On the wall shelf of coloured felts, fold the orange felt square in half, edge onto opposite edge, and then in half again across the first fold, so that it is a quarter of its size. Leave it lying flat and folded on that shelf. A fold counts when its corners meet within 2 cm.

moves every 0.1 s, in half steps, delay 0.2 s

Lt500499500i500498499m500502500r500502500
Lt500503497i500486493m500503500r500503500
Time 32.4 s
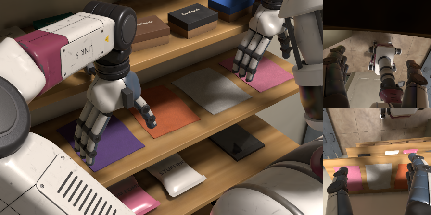C537 R560636474500600500418500443126t500425645i523574647m500574647r477574647e635579449 L476636408500600500582500557126t500576645i523426647m500426647r477426647e447570334

Lt500490504i500485493m500516505r500516505
Lt500480506i500485492m500516504r500516504
Lt500478507i500486491m500516504r500516504
Li500487491m500516503r500516503
Lt500488502i500490492m500516502r500516502
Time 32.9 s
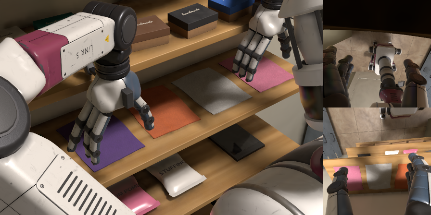C537 R560636474500600500418500443126t500425645i523574647m500574647r477574647e635579449 L476636408500600500582500557103t500562649i523409638m500442651r477442651e447570334

Lt500492501m500516501r500516501
Lt500493500m500512500r500516500
Lt500493500m500509499r500516499
Lt500493500m500507499r500516499
Lt500493500m500506499r500516498
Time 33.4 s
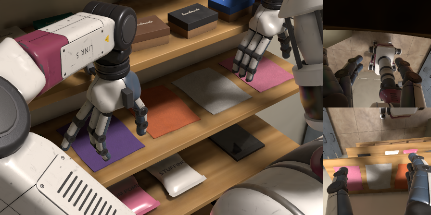C537 R560636474500600500418500443126t500425645i523574647m500574647r477574647e635579449 L476636408500600500582500557070t500549651i523400630m500461652r477464652e447570334

Lt500493499m500505498r500516497
Rt500497499i500499500m500499500r500499500 Lt500494498m500505498r500515496
Rt500487493i500498500m500498500r500498500 Lt500494498m500504498r500515495
Rt500486492i500484505m500484505r500484505 Lt500493498m500505498r500515495
Ri500484505m500484505r500484505 Lt500491497m500505498r500514494
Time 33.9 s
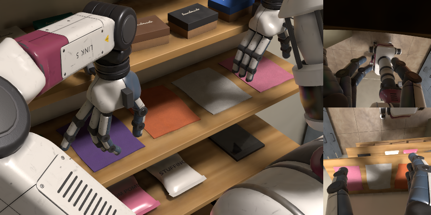C537 R560636474500600500418500443126t500422644i523573647m500573647r477573647e635579449 L476636408500600500582500557053t500540650i523399630m500470650r477487648e447570334

Ri500484504m500484504r500484504 Lt500490496m500504497r500514493
Ri500484503m500484503r500484503 Lt500490496m500503498r500513493
Ri500484502m500484502r500484502 Lr500513492
Ri500484501m500484501r500484501 Lr500512491
Ri500484500m500484500r500484500 Lr500510492
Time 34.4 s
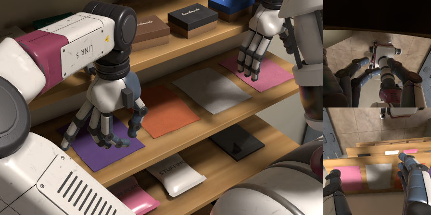C537 R560636474500600500418500443122t500411637i523550653m500550653r477550653e635579449 L476636408500600500582500557035t500528646i523399630m500475647r477507639e447570334

Ri500484500m500484500r500484500 Lr500508493
Ri500484499m500484499r500484499 Lr500505494
Rt500499499i500484498m500484498r500484498 Lr500504495
Rt500498499i500484497m500484497r500484497 Lr500502495
Ri500486497m500486497r500486497 Lr500502495
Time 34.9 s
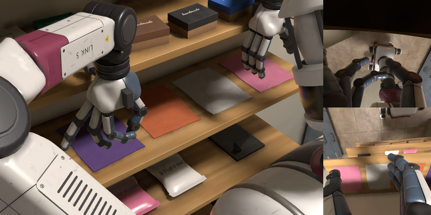C537 R560636474500600500418500443099t500410637i523527652m500527652r477527652e635579449 L476636408500600500582500557034t500527645i523399630m500475646r477518628e447570334

R500504500504492501500t500498499i500489497m500489497r500489497 L518500483503506499500r500502495
R501508503513478502500i500492497m500492497r500492497 L545498458509514497500r500502495
R502512501519470503500i500495497m500495497r500495497 L560500454517522497500r500501495
R502512501521466505500 L558506474519528496500r500501495
R502514504519466503500 L550516497518530495500r500501495
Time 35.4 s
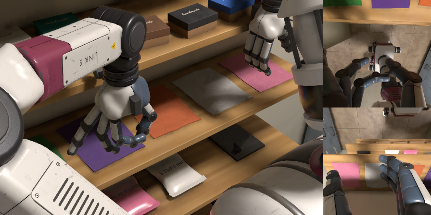C537 R560637475498600508426504433086t500407635i523511648m500511648r477511648e637580449 L483636402501600507587495549034t500527645i523399630m500475646r477521621e446570328

R501516506519466503500 L542520513518532495500r500501495
R502514504521466505500 L538522518521532495500r500501495
R503512502521468505500 L535524519521532495500r500501495
R502514504519468503500 L534524521521530495500r500501495
R501514506519466503500 L532526524521530495500r500500495
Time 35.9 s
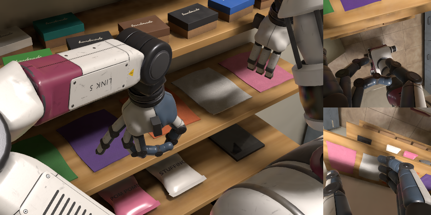C537 R560641476490596525449516415085t500407635i523510647m500510647r477510647e644584448 L495641404509597523597486520034t500527645i523399630m500475646r477522613e443573328

R502514504519466503500 L532526524521530495500r500500495
R503514502519468503500 L533524522521530495500r500500495
R502514504521468505500 L533524522521530495500r500500495
R501514506521466505500e535554505 L533524522521532495500r500500495
R502516504521466502500e534560506 L533524522521532495500r500500495
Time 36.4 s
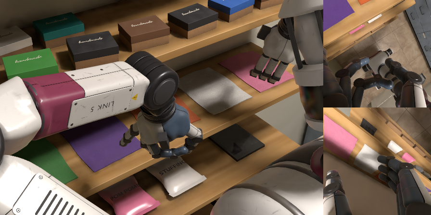C537 R560644477477590537476531408085t500407635i523510647m500510647r477510647e653591447 L504648411521591536598481490034t500527645i523399630m500475646r477523605e440579332

R504516505521468502500 L534526525521530495500r500499495
R504514505519468503500 L533526527521530495500r500499495
R502514504519468503500 L530526530521530495500
R504514505521466505500 L531528533521530495500
R503516507521466505500 L531528533521530495500
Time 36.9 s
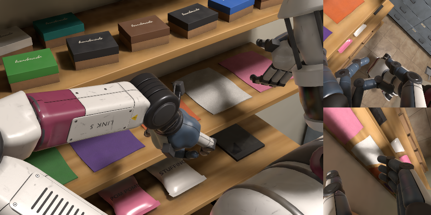C537 R561648479463582544503548412085t500407635i523510647m500510647r477510647e661605447 L513654418537582543589482459034t500527645i523399630m500475646r477522598e436586339

R504516505519468503500 L531526533522530496500
R504514505519468503500 L531526533522530496500
R501514506519466503500 L530528535521532495500
R501516506519466503500 L526526539521530495500
R503516507521468505500 L519524551521530495500
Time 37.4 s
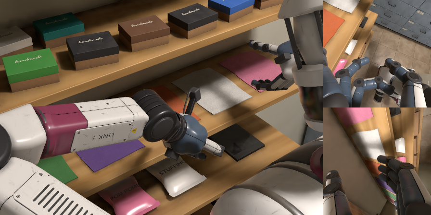C537 R561652480446572544526564427085t500407635i523510647m500510647r477510647e670620442 L522662427553572545573489433034t500527645i523399630m500475646r477522598e435598350

R504514505521468505500 L508522563521530495500
R503514507519466503500 L503518564518526495500
R502514508519466503500 L499514552515520496500
R503514507519466503500 L498508532509514497500
R504514505521468505500 L498504513
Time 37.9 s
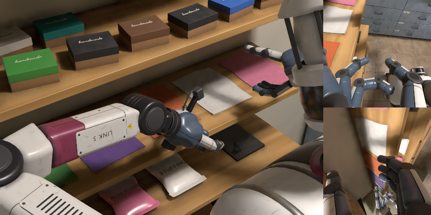C537 R561656482431563537543576451085t500407635i523510647m500510647r477510647e676633436 L525667442566563541554498416034t500527645i523399630m500475646r477522598e434618359

R503514507521468505500
R503514507519466503500
R503514507518470502500
R501510506515478503500
R501506503509486501500
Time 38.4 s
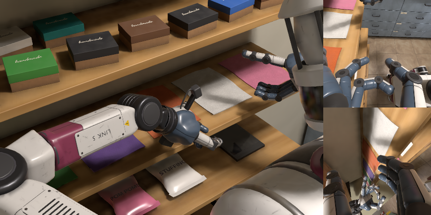C537 R562659483420555526551584479084t500407635i523510647m500510647r477510647e678640432 L525667443568561540551499414034t500527645i523399630m500475646r477522598e434621360

hold
hold
R500500500
Le498510499
Le497536498
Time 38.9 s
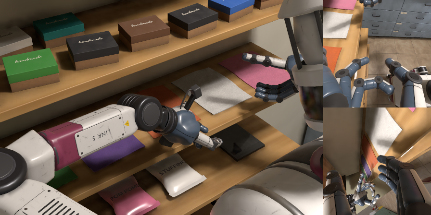C537 R562660483418553523551585486084t500407635i523510647m500510647r477510647e678641432 L525667443568561540552499414034t500527645i523399630m500475646r477522598e434621360

Le497558498
L500500500e498566499
Le501568498
Le503556499
hold
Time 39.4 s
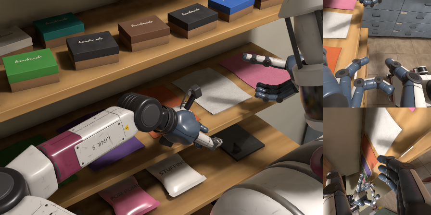C537 R562660483418553523551585486084t500407635i523510647m500510647r477510647e678641432 L525667443568562540552499414034t500527645i523399630m500475646r477522598e434635359

hold
L500500500502500501500
hold
hold
L479504532
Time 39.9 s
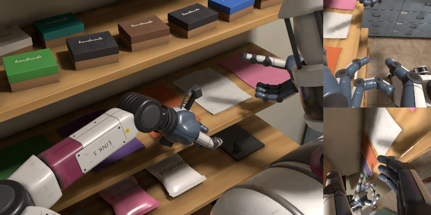C537 R562660483418553523551585486084t500407635i523510647m500510647r477510647e678641432 L525667443567562541552500414034t500527645i523399630m500475646r477522598e434638359

L457506560499500502500
L449508572498500503500
L449508572498498503500
L450510570497498505500
L451514569497498508500
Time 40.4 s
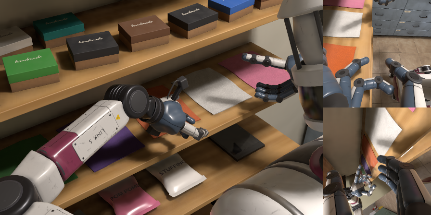C537 R562660483418553523551585486084t500407635i523510647m500510647r477510647e678641432 L515669457567563540552500414034t500527645i523399630m500475646r477522598e437639365

L462516556496500509500
Rt500499499 L476518539495500511500
L488512521
hold
hold
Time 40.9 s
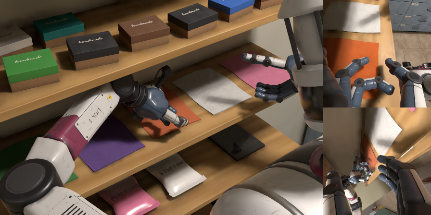C537 R562660483418553523551585486085t500407635i523510647m500510647r477510647e678641432 L506673470562569537551500414034t500527645i523399630m500475646r477522598e444639373

hold
L500500500499498502500
L496510502494500506500
L491522506489500509500
L490528508488500511500
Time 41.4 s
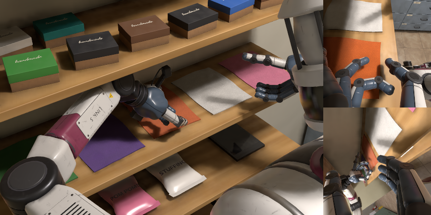C537 R562660483418553523551585486085t500407635i523510647m500510647r477510647e678641432 L506673470561571536552499415034t500527645i523399630m500475646r477522598e444638374

L491528506488500514500
L496524502489500517500
L500520500490500515500
L498520499493500510500m500499501
L498518499t500499500m500499502
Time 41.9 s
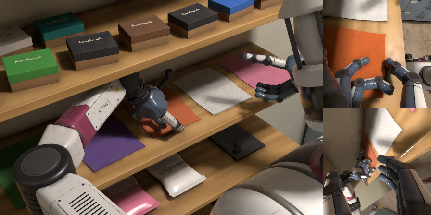C537 R562660483418553523551585486085t500407635i523510647m500510647r477510647e678641432 L504679471552580529552498415033t500526645i523399630m500476646r477522598e449634379

L497516498m500500502
L498514499m500501502
L498512499t500499501m500501502
hold
Lm500499502
Lt500500499m500498500
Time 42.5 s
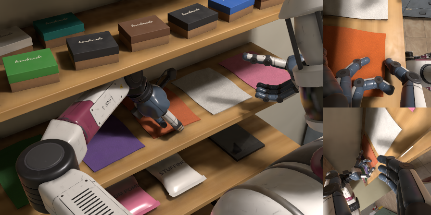C537 R562660483418553523551585486085t500407635i523510647m500510647r477510647e678641432 L504678471550581529552498415032t500526646i523399630m500477647r477522598e449634379

Lm500497499
Lt500501498m500496499
Lt500490499m500507500
Lt500484499m500509500
Lt500485499
Lt500492500m500506500
Lt500499501m500499502
